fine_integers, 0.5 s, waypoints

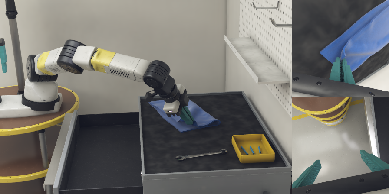R 511 51 1230, 0 0 -100, 0 100 0, 110. L 499 754 994, -36 45 -82, -78 33 52, 4. Camera 2135 568 1726, -93 2 -36, 3 100 -4
51082,5148,122987,-7,-31396,29,11000,49950,75365,99449,15187,-25020,-9181,401

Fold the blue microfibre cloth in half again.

51072,5130,122990,-9,-31407,11,11000,50104,75172,100556,15213,-25001,-9193,2601
